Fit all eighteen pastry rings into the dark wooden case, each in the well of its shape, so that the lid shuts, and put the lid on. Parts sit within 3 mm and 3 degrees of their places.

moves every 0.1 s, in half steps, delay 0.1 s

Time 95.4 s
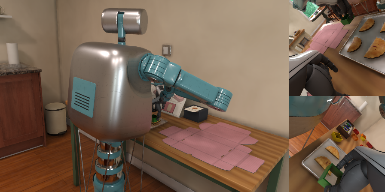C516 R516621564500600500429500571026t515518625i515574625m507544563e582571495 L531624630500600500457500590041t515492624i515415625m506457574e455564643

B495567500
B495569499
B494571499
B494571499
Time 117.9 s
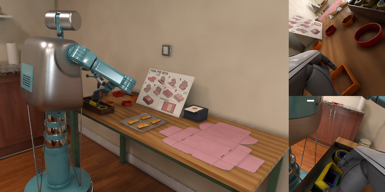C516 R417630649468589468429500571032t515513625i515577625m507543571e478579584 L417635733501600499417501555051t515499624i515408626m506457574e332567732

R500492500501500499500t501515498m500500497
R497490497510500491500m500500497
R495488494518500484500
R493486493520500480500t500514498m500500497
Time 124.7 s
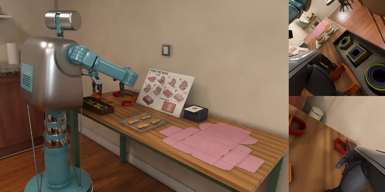C516 R465623686501600500482500598041t515509625i515585625m507544574e481570592 L417621673500600500428500569037t516488624i515417625m506455562e342567731

R578502561500528500500 L501500414
R569506554501526499500 L502502426
R555514544501522499500e483492547 L501504441
R537522529501514499500 L500512460
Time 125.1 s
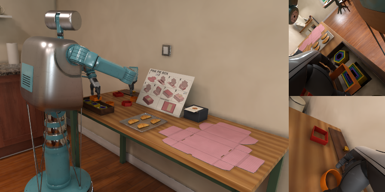C516 R481624699500600499502501600041t515509625i515585625m507544574e477569604 L417621654500600500429500571037t516488624i515417625m506455562e352573725

R518530514501508499500 L499518474
R504526504 L499516487
R500514500
hold
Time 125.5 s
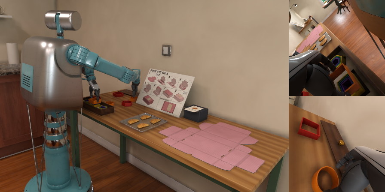C516 R486629703500600500509500600041t515509625i515585625m507544574e475570609 L417624648500600500429500571037t516488624i515417625m506455562e355577722

hold
Rt500498500i500502500
R499500501t500493500i500507500 L499502501
R499504501t500490500i500510500 L498504504
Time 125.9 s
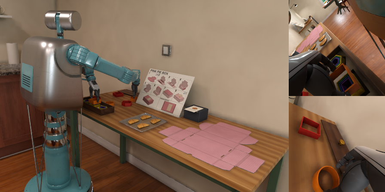C516 R486629703500600500509500600044t515506625i515588625m507544574e475570609 L417624648500600500429500571037t516488624i515417625m506455562e355577722

R499508501 L498506504
R499510501 L500510503
R499510501 L500512500
R500510500 L500510500
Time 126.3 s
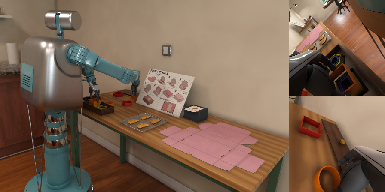C516 R486631703500600500509500600055t515499625i515595625m507544574e474571609 L417626649500600500429500571037t516488624i515417625m506455562e354577722

R501512499 L499510499
R500512500 L499512499
R500510500 L500512500
R500510500 L500510500
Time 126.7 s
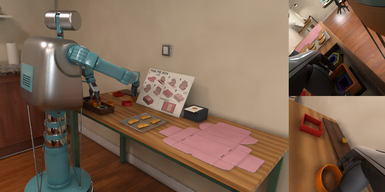C516 R486633703500600500509500600056t515499625i515595625m507544574e473572610 L417628649500600500429500571037t516488624i515417625m506455562e354579721

R500510500 L499510501
R500510500 L499510501
R500508500 L500512503
L500512500
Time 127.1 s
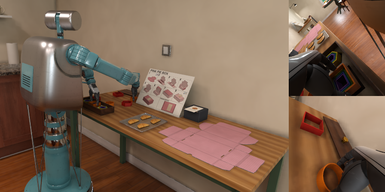C516 R486635703500600500509500600056t515499625i515595625m507544574e472573610 L417631649500600500429500571037t516488624i515417625m506455562e353580721

L500510500
L500510500
L500508500
hold
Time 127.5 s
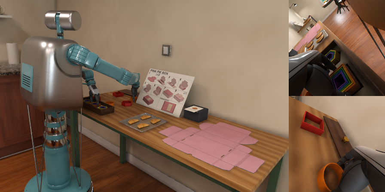C516 R486635703500600500509500600056t515499625i515595625m507544574e472573610 L417633649500600500429500571037t516488624i515417625m506455562e353581720

hold
Ri500499500 Lt502485499i501515499
Rt500506500i500493500 Lt501493500i500507500
Rt500511500i500488500 Lt499500500i500499500
Rt500511500i500489500 Lt499501500
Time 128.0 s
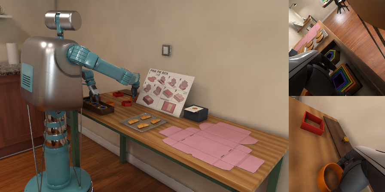C516 R486635703500600500509500600050t515502625i515590626m507544574e472573610 L417633649500600500429500571038t516489625i515416625m506455562e353581720

Rt500510500i500489500 Lt499501500i500499500
Rt500501500i500497500 Lt500502500i500498500
Rt501506500i501493500m500500498 Lt500504500i500496500
Rt501512500i501488500m500500497 Lt500505500i500496500m500501505
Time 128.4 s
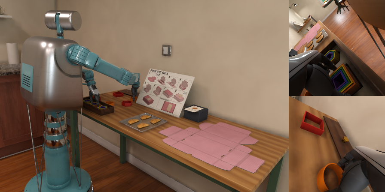C516 R486635703500600500509500600043t515506625i515585625m507544574e472573610 L417633649500600500429500571042t515491625i515414625m506455562e353581720

Rt501513500m500500497 Lt500503500i500498500m500502507
Rt501514499i501487499m500500497 Lm500501508
Rt500514499m500500497 Lm500500506
R500484500500498500500m500500497 L500488500m500500505e505488506
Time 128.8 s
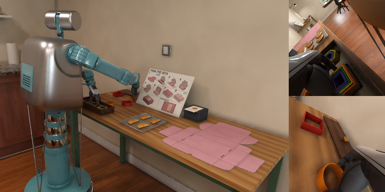C516 R486635703500600500509500600042t515507624i515584626m507544569e472573610 L417633649500600500429500571046t515495625i515411625m506457571e353581720

R500460500500496500500m500500497 L500468500
R495438497500484500500 L498454510500498500500
R482430492500470500500m500500497 L497448527499494501500
R460446482500462500500 L492460555499484501500
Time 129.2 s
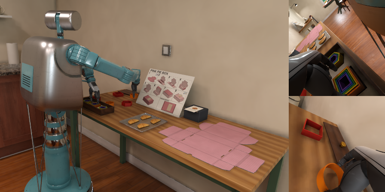C516 R485626703501600500501500600042t515507624i515584626m507544566e475570609 L416626650500600500429500570046t515495625i515411625m506457574e354577722

R437474471499460501500 L489480584500472500500
R423494467499460501500m500501498 L487496600500464500500
R418500465500460500500e508504476 L487500603500462500500
R418502465499460501500 L488500601500462500500
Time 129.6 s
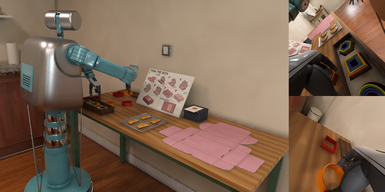C516 R472621697501600500472500596042t515507624i515584626m507545563e477569604 L414622668500600499416501554046t515495625i515411625m506457574e342572728

R418500465499460501500 L487498600500462500500
R418502465499460501500 L488498601500462500500
R419502463499460501500 L487498603501464501500
R419502463499460501500 L491498601503464500500
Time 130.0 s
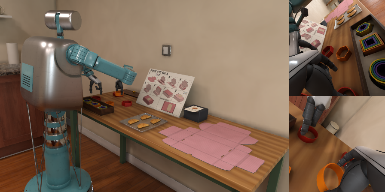C516 R453621689501600500443501582042t515507624i515584626m507545563e478571600 L412622692500600499403500526046t515495625i515411625m506457574e324567732

R417502464499460501500 L494498602501462499500
R417502467499460501500t502513500 L510500598500462500500e486484505
R418500465501460501500e495504510 L533500594500462500500
R420500464501460501500 L561502577500464500500
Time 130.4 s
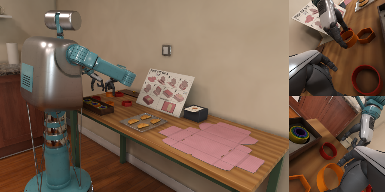C516 R437621682501600500424501565042t515507624i515584626m507545563e477572601 L413621710500600499400500502046t515495625i515411625m506457574e319564732

R420500464499460501500 L577502560503464500500
R417502464499460501500 L588504545503462500500
R418500465499460501500 L597504534501462499500
R420498467500468500500 L597506529501464499500
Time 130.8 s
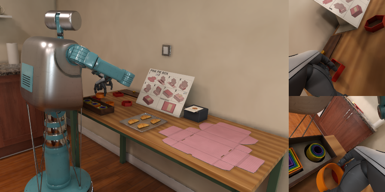C516 R418621674500600501407500537042t516507625i515584626m507545563e474574605 L432622723500600499404500472046t515495625i515411625m506457574e337569731

R423498467500478500500 L593506527501464499500
R430500469500488500500 L575514530503468500500
R438504472 L553524536503474500500e559506479
R454510482e491508508 L532528536501482499500
